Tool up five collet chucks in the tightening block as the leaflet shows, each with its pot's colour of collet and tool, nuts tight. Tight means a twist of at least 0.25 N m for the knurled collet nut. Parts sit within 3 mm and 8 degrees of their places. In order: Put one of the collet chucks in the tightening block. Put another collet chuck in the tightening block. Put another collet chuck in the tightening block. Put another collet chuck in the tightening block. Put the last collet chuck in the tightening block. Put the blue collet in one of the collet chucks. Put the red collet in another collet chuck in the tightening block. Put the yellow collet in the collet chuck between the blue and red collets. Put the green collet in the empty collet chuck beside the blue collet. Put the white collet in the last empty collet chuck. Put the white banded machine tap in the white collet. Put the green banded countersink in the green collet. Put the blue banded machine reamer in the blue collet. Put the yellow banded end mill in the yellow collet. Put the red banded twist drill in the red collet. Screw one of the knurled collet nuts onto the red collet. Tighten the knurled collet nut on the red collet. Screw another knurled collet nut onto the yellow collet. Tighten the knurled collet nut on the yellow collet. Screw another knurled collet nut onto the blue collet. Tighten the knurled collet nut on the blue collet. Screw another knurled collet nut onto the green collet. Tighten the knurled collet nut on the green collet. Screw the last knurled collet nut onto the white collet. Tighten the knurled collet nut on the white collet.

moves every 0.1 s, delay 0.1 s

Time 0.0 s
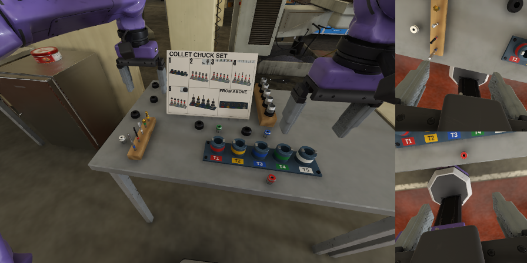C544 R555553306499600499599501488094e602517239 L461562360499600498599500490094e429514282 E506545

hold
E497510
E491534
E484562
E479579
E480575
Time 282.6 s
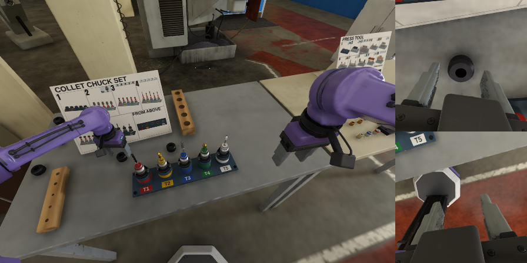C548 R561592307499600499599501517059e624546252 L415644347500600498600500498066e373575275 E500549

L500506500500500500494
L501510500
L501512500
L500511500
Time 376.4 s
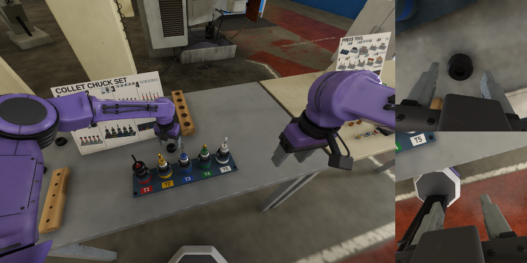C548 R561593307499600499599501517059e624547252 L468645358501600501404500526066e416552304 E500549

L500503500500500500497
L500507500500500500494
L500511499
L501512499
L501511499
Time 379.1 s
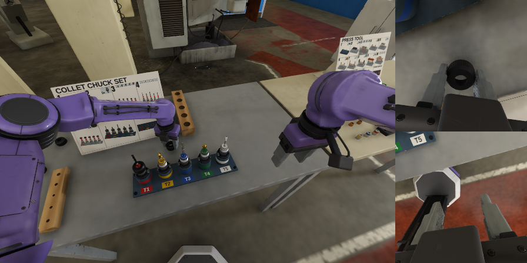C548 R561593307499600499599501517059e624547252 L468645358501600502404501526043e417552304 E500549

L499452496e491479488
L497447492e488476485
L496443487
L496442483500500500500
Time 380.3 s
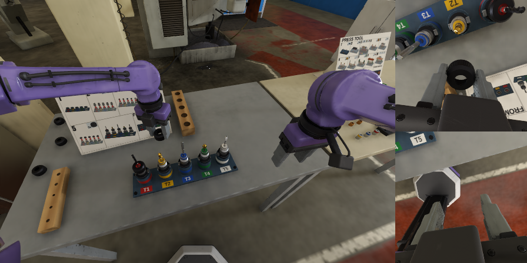C548 R561593307499600499599501517059e624547252 L466604339501600503404501527043e404529286 E500549

L499502468e487498487
L499505475
L500508481
L500509489
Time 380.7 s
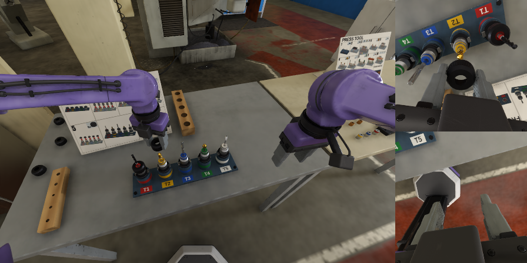C548 R561592307499600499599501517059e624546252 L465605328501600502404501526043e399528281 E500549

L501509494
L500506498
hold
hold
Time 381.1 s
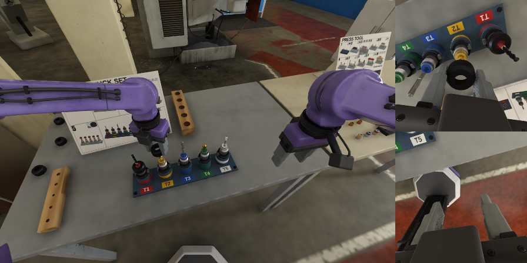C548 R561593307499600499599501517059e624546252 L465607325501600502404501526043e399528281 E500549

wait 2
L501500500
L501503501
L501505501
L501507502
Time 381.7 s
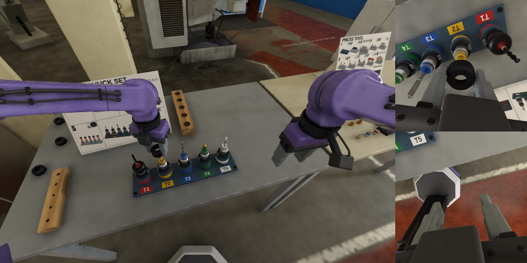C548 R561593307499600499599501517059e624546252 L466608325501600502404501526043e399528281 E500549

L501507501
L501507501
L501507500
L500507500
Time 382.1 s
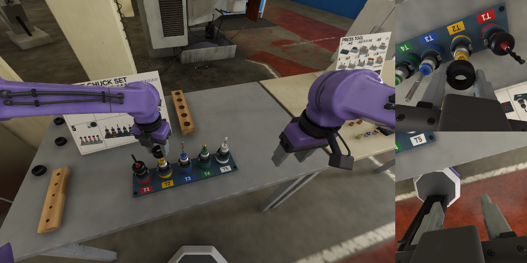C548 R561593307499600499599501517059e624546252 L466610326501600502404501526043e399529283 E500549

L500507500
L500508500
L500508500
L500508499
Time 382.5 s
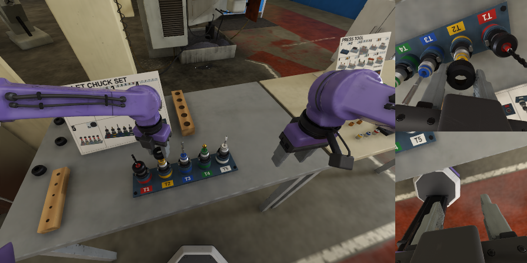C548 R561593307499600499599501517059e624546252 L466613326501600502404501526043e400530283 E500549

L500508499
L500508499
L500508500
L500508500
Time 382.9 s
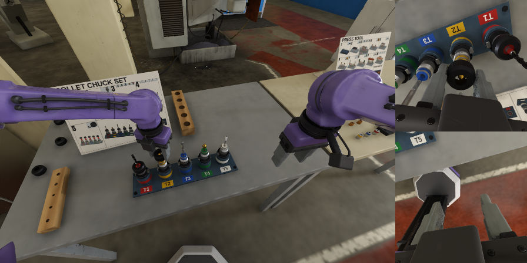C548 R561593307499600499599501517059e624546252 L466615326501600502404501526043e400530284 E500549

L500507500
L501507500
L500507500
L500507500
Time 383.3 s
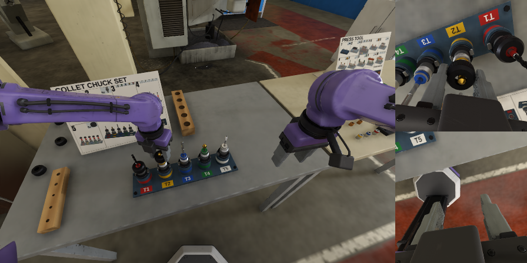C548 R561593307499600499599501517059e624546252 L466618326501600502404501526043e400531285 E500549

L500507500
L500507500
L500508500
L500508500
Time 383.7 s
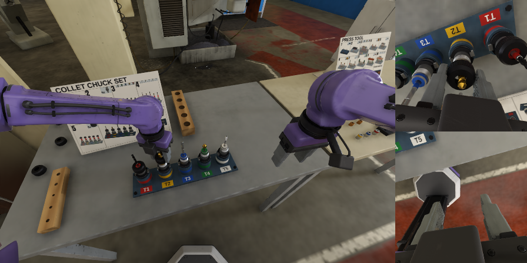C548 R561593307499600499599501517059e624546252 L466620326501600502404501526043e401532286 E500549

L500507500
L500505500
L500504499
hold
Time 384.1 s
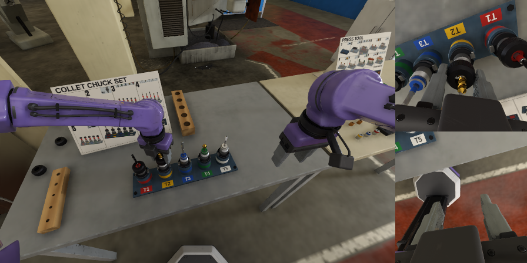C548 R561593307499600499599501517059e624546252 L466623326501600502404501526043e401533287 E500549

L500503499
L500502500
L500503500
L500503500
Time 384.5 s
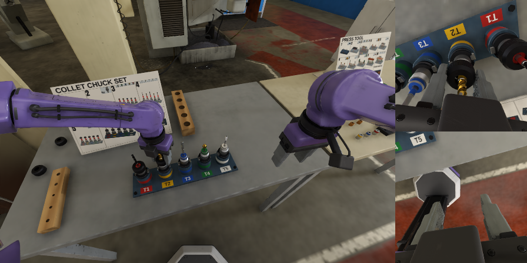C548 R561593307499600499599501517059e624546252 L466624326501600502404501526043e401533287 E500549

L500504500
L500500500
hold
hold
hold
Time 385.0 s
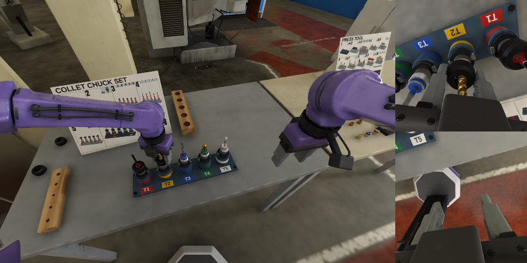C548 R561593307499600499599501517059e624546252 L466624326501600502404500526043e401533288 E500549

hold
hold
hold
L499499500
L498499500
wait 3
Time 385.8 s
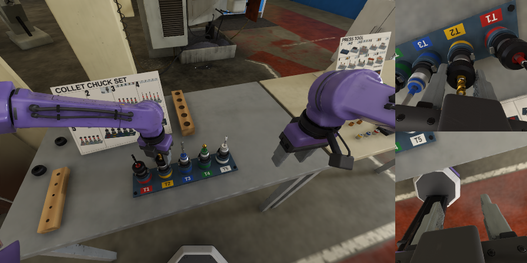C548 R561593307499600499599501517059e624546252 L466624326501600502404501526043e401533287 E500549

L500501499
hold
L500502500
L500502500
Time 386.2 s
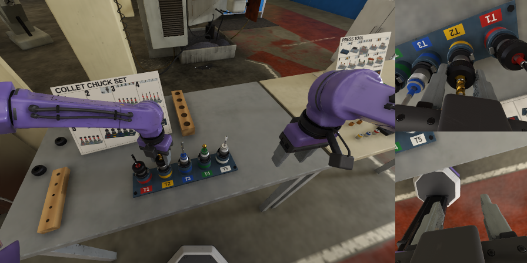C548 R561593307499600499599501517059e624546252 L466624326501600502404501526043e401533287 E500549

L499502500
L499502500
L499502500
L500502500
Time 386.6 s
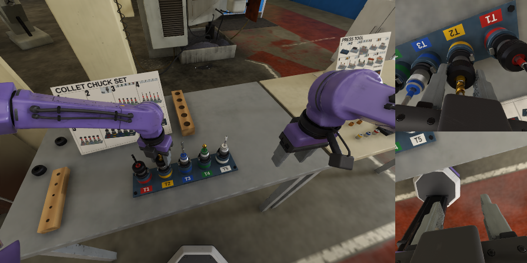C548 R561593307499600499599501517059e624546252 L466624326501600502404501526043e401533287 E500549

L500502500
L500502500
hold
L500502501
hold
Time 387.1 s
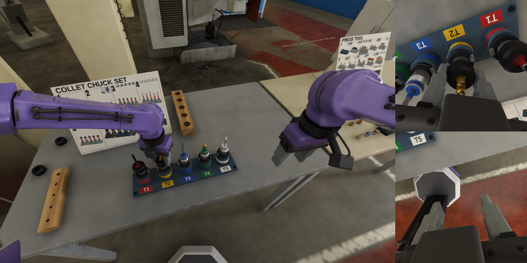C548 R561593307499600500599501517059e624546253 L466625326501600502404501526042e401533288 E500549

hold
L500500500
hold
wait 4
L500500501499500500506
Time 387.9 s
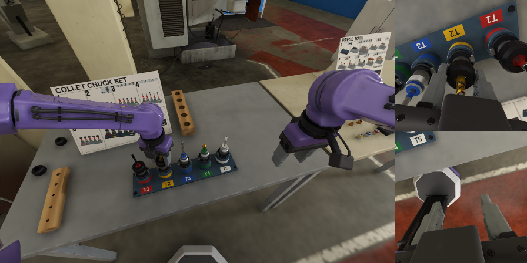C548 R561593307499600499599501517059e624546252 L466625326501600502404501526042e401533288 E500549

hold
hold
hold
hold
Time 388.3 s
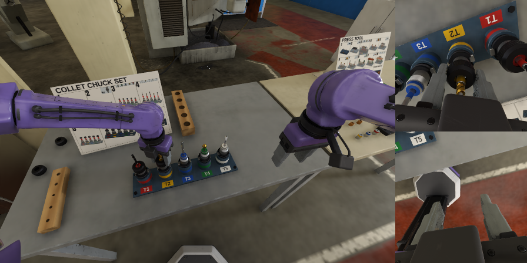C548 R561592307499600499599501517059e624546252 L466625326501600501404501526043e401533288 E500549

L500500500
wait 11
L500500500500503500500
L500500500500509500500
L500500500500515500500
L500500500500519500500
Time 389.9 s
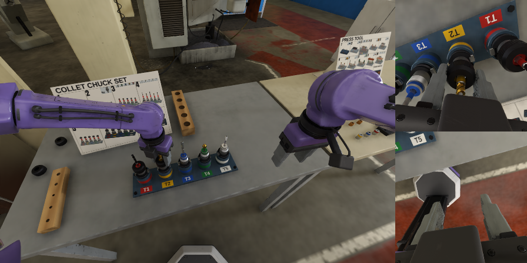C548 R561593307499600499599501517059e624546252 L466625326501600501404501529043e401534288 E500549

L500500500500521500500
L500500500500521500500
L500500500500522500500
L500500500500522500500
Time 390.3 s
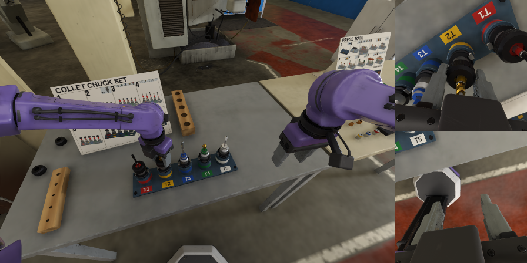C548 R561593307499600499599501517059e624546252 L466625326501600501411501546043e399536288 E500549

L500500500500522500500
L500500500500522500500
L499500500500521500500
L499500500500521500500
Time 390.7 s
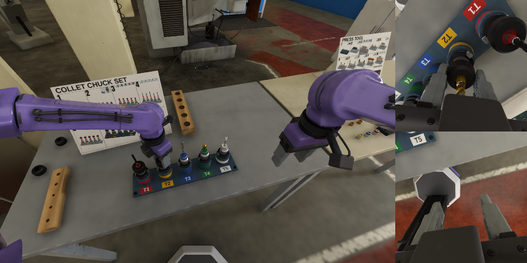C548 R561593307499600499599501517059e624546252 L465625326501600500424501565043e398538289 E500549

L500500500500522500500
L500500500500522500500
L500500500500522500500
L500500500500521500500
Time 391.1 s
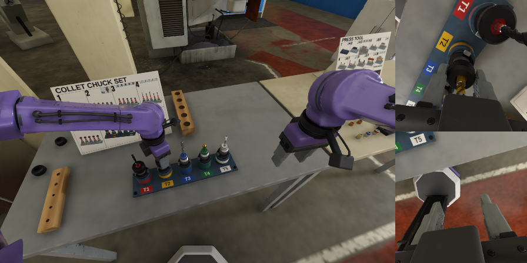C548 R561593307499600499599501517059e624546252 L465625326501600500444501583043e397540289 E500549

L500500500500521500500
L500500500500522500500
L500500500500519500500
hold
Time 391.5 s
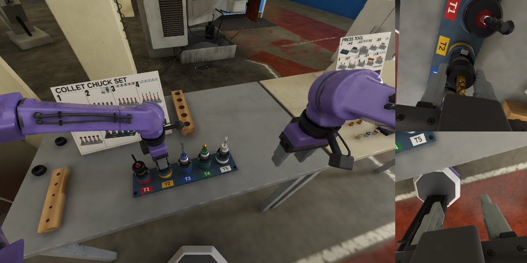C548 R561593307499600499599501517059e624546252 L465625326501600500461501592043e396542290 E500549

hold
hold
hold
hold
